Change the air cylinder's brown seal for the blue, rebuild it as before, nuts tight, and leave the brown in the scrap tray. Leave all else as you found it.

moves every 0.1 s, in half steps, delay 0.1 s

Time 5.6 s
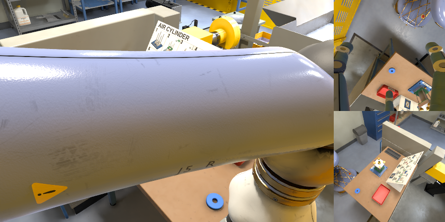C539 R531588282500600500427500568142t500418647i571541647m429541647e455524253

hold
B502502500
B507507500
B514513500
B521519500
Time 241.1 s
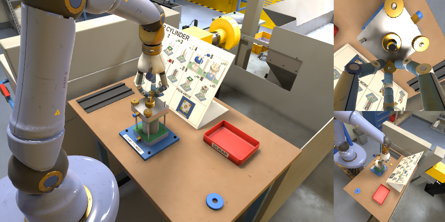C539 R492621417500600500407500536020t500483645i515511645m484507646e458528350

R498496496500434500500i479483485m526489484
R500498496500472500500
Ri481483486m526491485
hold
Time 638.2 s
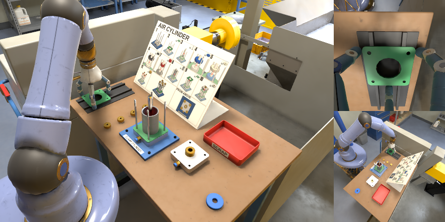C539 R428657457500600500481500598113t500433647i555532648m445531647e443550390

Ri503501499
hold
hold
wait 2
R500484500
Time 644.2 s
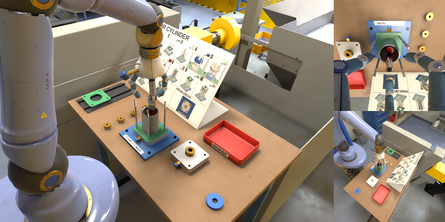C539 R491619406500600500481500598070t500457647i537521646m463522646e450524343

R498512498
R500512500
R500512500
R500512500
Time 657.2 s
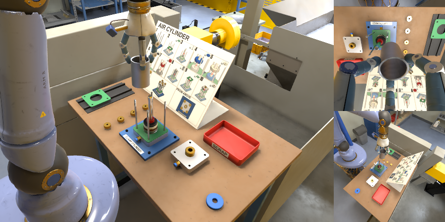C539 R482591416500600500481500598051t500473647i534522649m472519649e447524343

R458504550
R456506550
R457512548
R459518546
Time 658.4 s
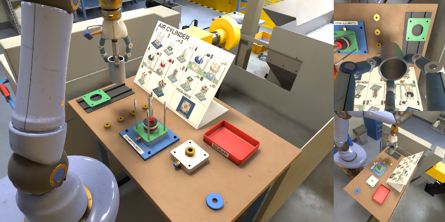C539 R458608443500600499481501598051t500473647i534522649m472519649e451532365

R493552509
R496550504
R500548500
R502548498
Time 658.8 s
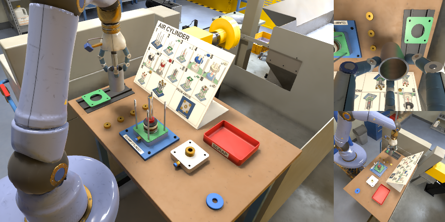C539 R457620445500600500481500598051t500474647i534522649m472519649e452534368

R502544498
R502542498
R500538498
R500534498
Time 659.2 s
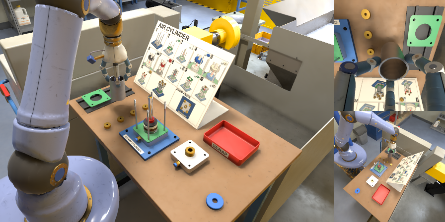C539 R457631445500600500481500598051t500474647i534522649m472519649e453536371

R500532500
R500528500
R500524500
R500520498
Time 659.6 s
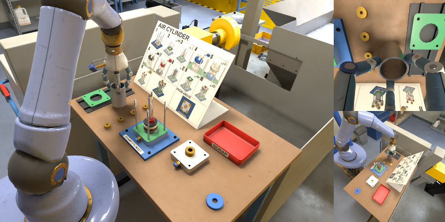C539 R457638445500600500481500598051t500474647i534522649m472519649e454538373

R500512500
hold
hold
hold
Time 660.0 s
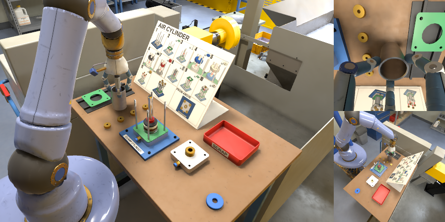C539 R457640445500600500481500598051t500474647i534522649m472519649e454538374

hold
R500500500
R500502500
R500506500
R500508500
R500508500
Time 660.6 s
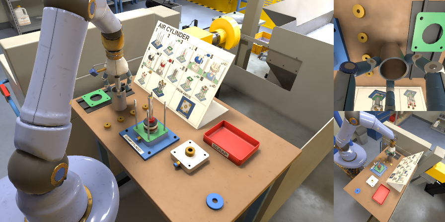C539 R457641445500600500481500598051t500474647i534522649m472519649e454539375

R500506498
R500498500
hold
hold
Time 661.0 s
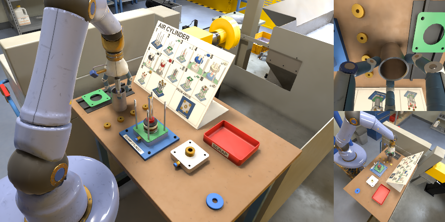C539 R457641445500600500481500598051t500474647i534522649m472519649e454539375

hold
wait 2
R500500498t500498500i490491498m509492497
R500502500t500499500i497497499m503497499
Ri500501500m500501500
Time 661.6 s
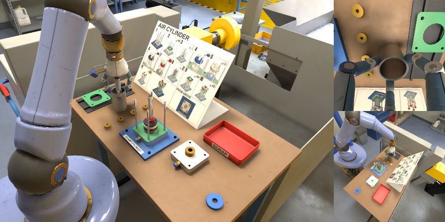C539 R457642445500600500481500598053t500470647i534520649m471517649e454539375

R500500500t500502499i501503500m499503500
Rt500501499i502503500m498503500
Rt500499500i502502500m498502500
Rt500494500i504502499m495503499
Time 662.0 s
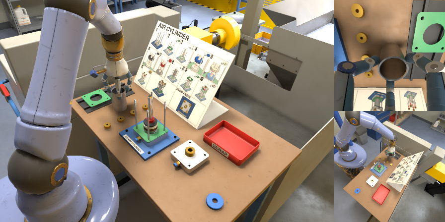C539 R457642445500600500481500598057t500470647i536524649m469520649e454539375

Rt500488500i506502499m493503499
Rt500484499i509503498m490504498
Rt500485500i510504499m489504499
Ri506502499m492503499
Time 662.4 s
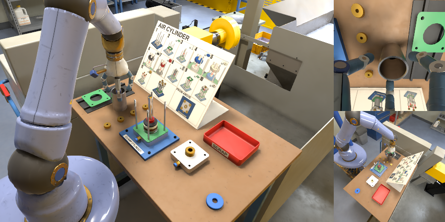C539 R457642445500600500481500598081t500454646i545527647m460524647e454539375

Ri501500499
R500494500i498498500
R500482500i497498500
R500472498
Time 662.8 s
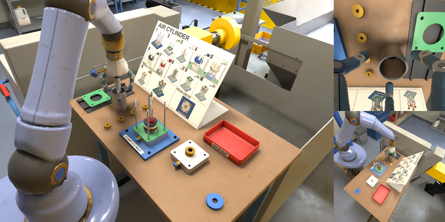C539 R457640445500600500481500598087t500450647i545526647m455526647e454538374

R500466498
R500464498
R500468498
R500476498
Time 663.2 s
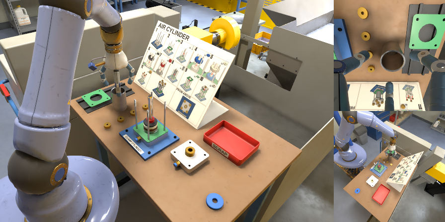C539 R457633445500600500481500598086t500449647i544526647m455526647e453536371

hold
hold
R500500500
hold
R500494498t500505500i496497500m504497500
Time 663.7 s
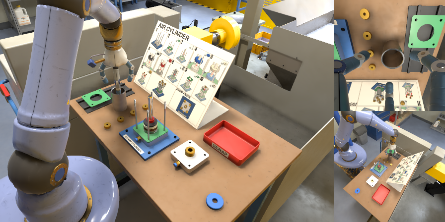C539 R457631445500600500481500598086t500449647i544526647m455526647e453536371

R504486496t500510500i491495500m509495500
R507478493t500512500i490494500m510494500
R507470491t500512500i490494500m511494500
R505466490t500513500i489494500m511494500
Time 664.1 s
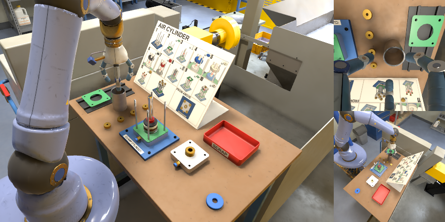C539 R458627444500600500481500598063t500462647i534520647m465520647e452534368

R507462491t500512500i489494500m511494500
R509458489t500506500i495497500m506496500
R511454487t500504500i495497500m505497500
R512454483t500504498i495497498m504498498
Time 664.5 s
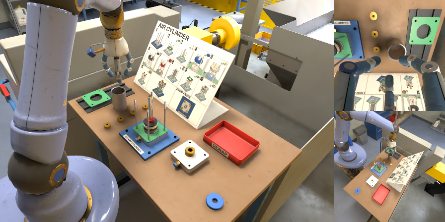C539 R460618441500600500481500598041t500473647i525515647m475514647e452532364

R514456479t500510496i488493495m511494495
R521458474t500499500i499499500m501499500
R528462467t500497501
R532472461t500495502
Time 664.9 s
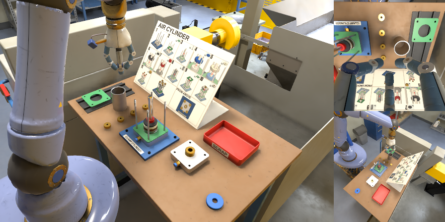C539 R464608435500600500481500598032t500475646i520512646m479512646e451528357

R537486458
R539494454
R541496452
R544498450
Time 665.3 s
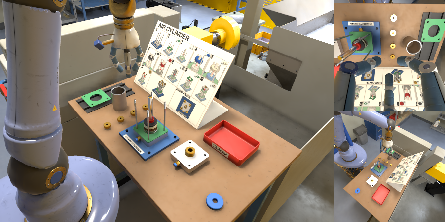C539 R473606425500600501481499598036t500474647i522513647m478513646e450526349

R546500451
R543500452
R541500452
R541500452
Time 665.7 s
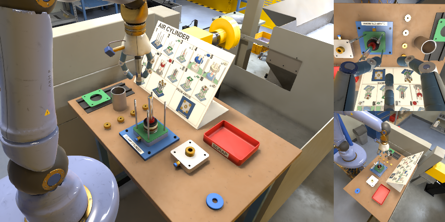C539 R482606414500600501481499598036t500474647i522513647m478513646e448524343

R537500454
R532506461
R525522473
R516536484
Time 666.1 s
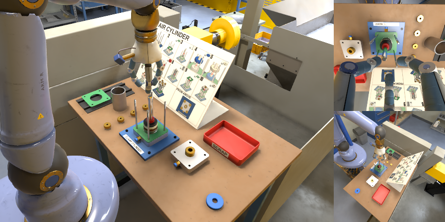C539 R489609406500600500481500598036t500474647i522513647m478513646e448524340

R509542493
R502540498
R500536500
R500532500
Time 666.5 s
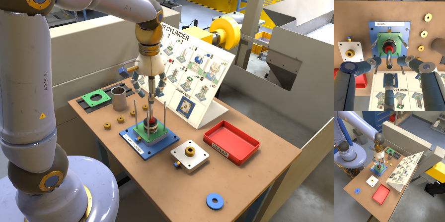C539 R490618405500600500481500598036t500474647i522513647m477513646e450524342

R500526500
R500518500
hold
hold
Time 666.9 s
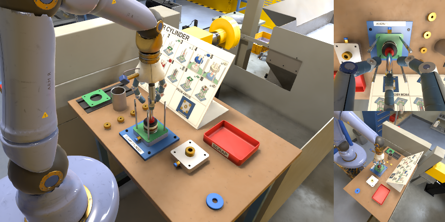C539 R491622405500600500481500598036t500474647i522513647m477513646e451525343

hold
Rt500505500i495498500m504498500
Rt500511500i491495500m509495500
Rt500512500i489494500m510494500
Rt500502499i497498499m502499499
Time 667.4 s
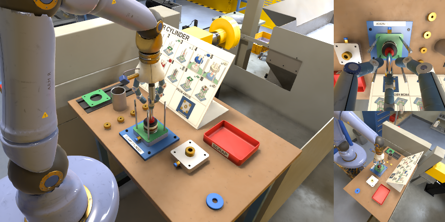C539 R490622405500600500481500598019t500483647i515509647m484509647e451525343

Rt500506497i491495496m508495496
Rt500504500i497498500m504498500
Rt500503499i495497498m504498498
R500500500t500506497i490494494m508496496
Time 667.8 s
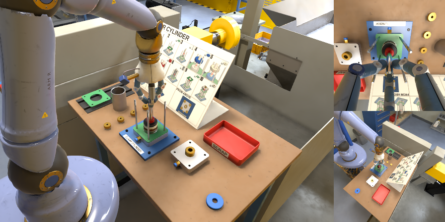C539 R490621405500600500481500598011t500486646i512507647m489506646e451525343

Rt500509495i487492491m511494493
hold
Rt500508496i490493494m508495495
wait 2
R500496500
R500492500
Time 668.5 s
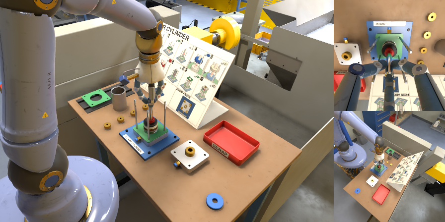C539 R490622405500600500481500598009t500487645i511506645m490506644e451525343

R500490500i489493493m509495495
R498488498t500510495i487492492m511494494
R500488498t500511494i485491490m513493492
R500488500t500512494i484490490
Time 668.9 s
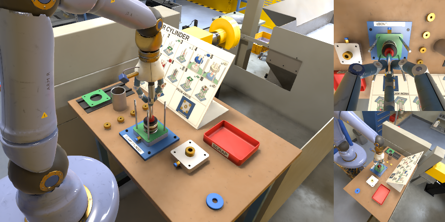C539 R490620405500600500481500598009t500487645i510506645m490505644e450524342

R500488500
R500492500i485490490
hold
hold
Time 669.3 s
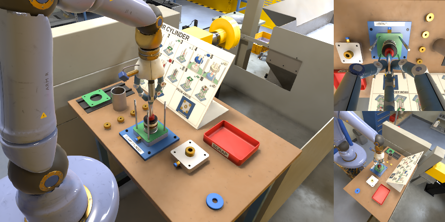C539 R490619405500600500481500598008t500487645i510506645m490505644e450524342

hold
R500494500
R500492500
R500490498
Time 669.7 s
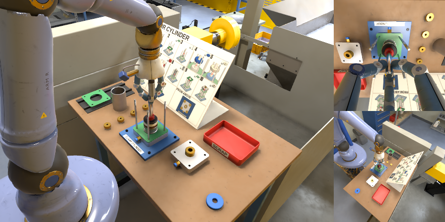C539 R490618405500600500481500598008t500487645i510506645m490505644e450524342

R500490498
R500490498
R500490500
R500490500
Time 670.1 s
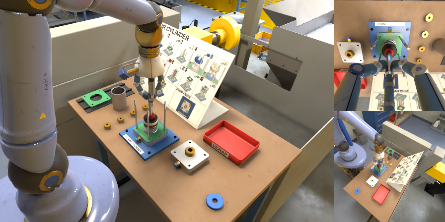C539 R490617405500600500481500598008t500487645i510506645m490505644e449524341

R498492500
R498490500
R498488500
R500490500i486489490m514493492
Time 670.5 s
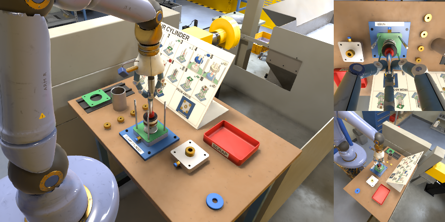C539 R490615405500600500481500598008t500487645i510506645m490505644e449524341

R500490500
hold
hold
hold
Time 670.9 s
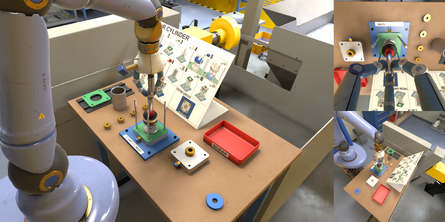C539 R490614405500600500481500598008t500487645i511506645m490505645e449524341

hold
hold
R500490498
R500482498
R500476500
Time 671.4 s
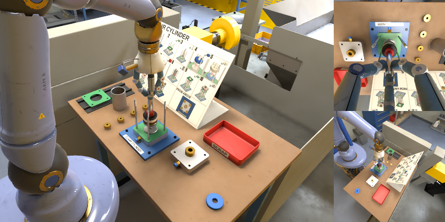C539 R490613405500600500481500598008t500487645i511506645m490505645e448524340

R500474500
R500472500
R500470500
R500470500
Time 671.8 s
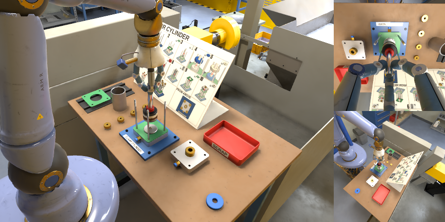C539 R490608405500600500481500598008t500487645i511506645m490505645e447523339

R500470500
R500466500
R500464500
R502462498
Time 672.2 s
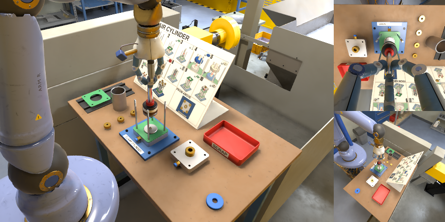C539 R490601405500600500481500598008t500487645i511506645m490505645e446523338

R502460500
R502458500
R500456500
R502456498
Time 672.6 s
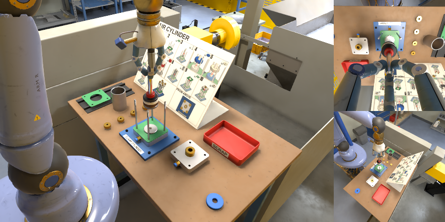C539 R491592405500600500481500598008t500487645i511506645m490505645e446523337

R506460497
R519474488t501513493m512493492
R532490479
R539498472
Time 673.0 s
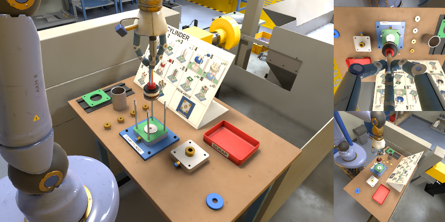C539 R493586403500600500481500598008t500487645i511506645m490505645e446523337

R539498470
R537498470
R537500470
R539500470
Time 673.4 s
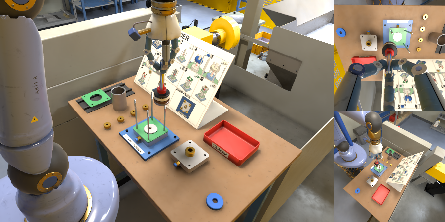C539 R502586397500600500481500598008t500487645i511506645m490505644e448523337

R541500470
R541502470
R544502468
R544502468
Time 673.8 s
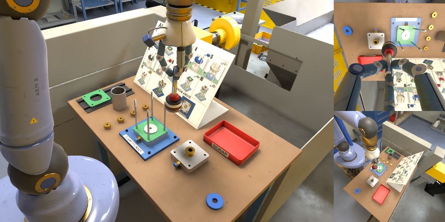C539 R511587390500600500481500598008t500487645i511506645m490505644e450523337

R544502468
R544502468
R541504470
R542508468
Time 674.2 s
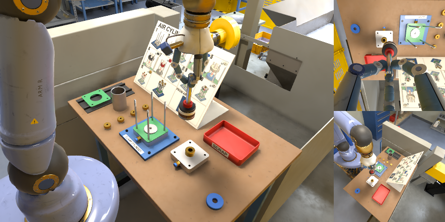C539 R521588383500600500481500598008t500487645i511506645m490505644e454524338

R542510468
R542512468
R541514470
R539518470
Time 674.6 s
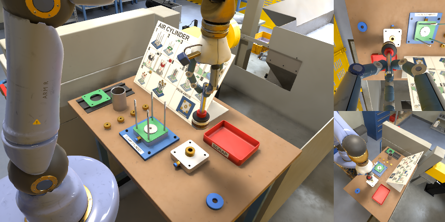C539 R530591376500600500481500598008t500487645i511506645m490505644e459526339

R537518472
R533518473
R531520475
R533520475
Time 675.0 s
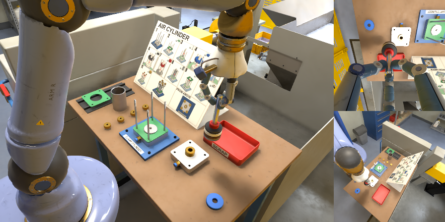C539 R538596370500600500481500598008t500487645i511506645m490505644e464527339

R535520478
R535520478
R533522477
R530526479
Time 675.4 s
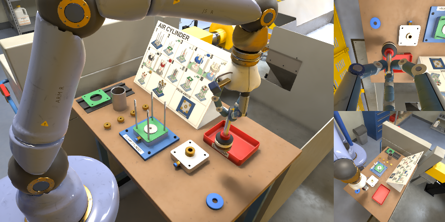C539 R546601365500600500481500598008t500487645i511506645m490505644e470529340

R526530483
R517532488
R511534491
R507536493
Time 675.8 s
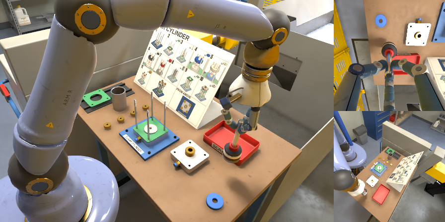C539 R551609361500600500481500598008t500487645i511506645m490505644e474532340

R505536494
R500534498
R498532502
R500530502
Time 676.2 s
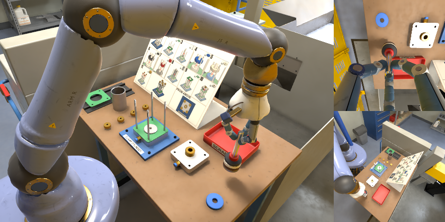C539 R552617360500600500481500598008t500487645i511506645m490505644e476533341

R500526500
R500524498
R500522498t501513492i486489490m511493493
R498520500
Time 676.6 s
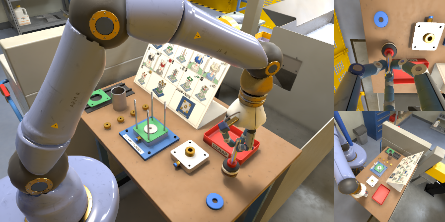C539 R552624360500600500481500598008t500487645i511506645m490505644e478534341

R498518500
R500514498
R500512498
R498506498
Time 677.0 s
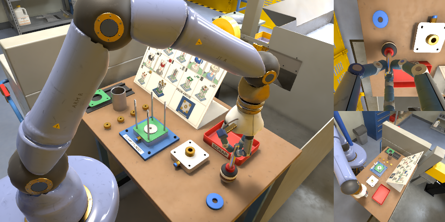C539 R552628360500600500481500598008t500487645i511506645m490505644e479534342

hold
R500496500
hold
R500498500
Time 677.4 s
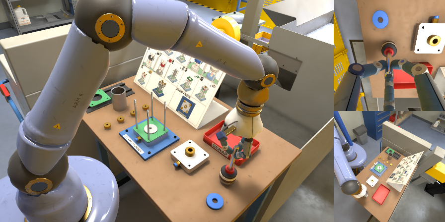C539 R552629360500600500481500598008t500487645i511506645m490505644e479534342

R500500500
R500504500
R500506502
R498504502
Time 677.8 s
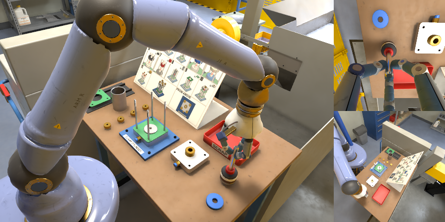C539 R552630360500600500481500598008t500487645i511506645m490505644e480535342

R498504500t501513493
R498504498
R498506498
R498506500
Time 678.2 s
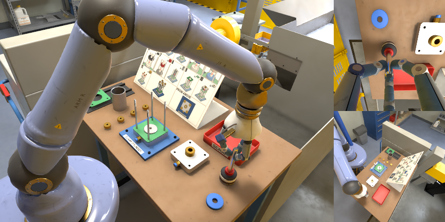C539 R552632360500600500481500598008t500487645i511506645m490505644e480535342

R500496500
R500496500
hold
hold
